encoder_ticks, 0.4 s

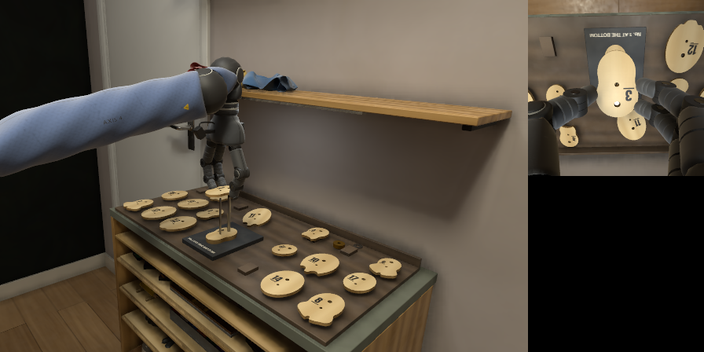R joints 36 4 23 73 -31 -109 -62, 907 -441 156, 2 0 -100, 34 94 1, 46, tips 0 -34 176, 15 34 178, -15 35 178. Torso joints 946. Base. Camera 195 -949 441, 84 47 -28, 50 -86 4
2458,2093,2308,2879,1692,805,1346,46,0,-34,176,15,34,178,-15,35,178,946,0,0,2048

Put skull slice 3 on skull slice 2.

2454,2096,2304,2871,1692,819,1349,31,0,-21,173,15,24,176,-15,23,176,946,0,0,2048
